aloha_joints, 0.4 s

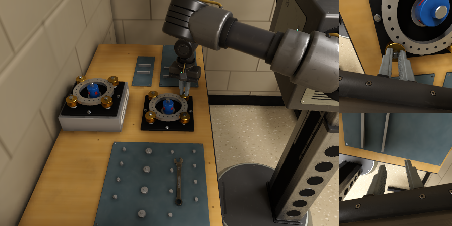R joints 117 59 -121 127 -76 7 -54, 409 -383 160, 0 0 -100, 50 -87 0, 36. L joints 98 -19 -117 87 -61 9 -90, 420 -98 54, 0 0 -100, 96 -28 0, 12. Torso joints 733. Base. Camera 399 752 727, 7 -73 -68, -100 -10 0
[1.711, -0.323, -2.045, 1.523, -1.057, 0.154, -1.568, 0.11, 2.041, 1.022, -2.109, 2.214, -1.321, 0.116, -0.950, 0.32, 0.733, 0.000, 0.000, 0.000]

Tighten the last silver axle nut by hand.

[1.727, -0.332, -2.069, 1.526, -1.027, 0.170, -1.720, 0.00, 2.040, 1.022, -2.109, 2.213, -1.320, 0.116, -0.950, 0.32, 0.733, 0.000, 0.000, 0.000]
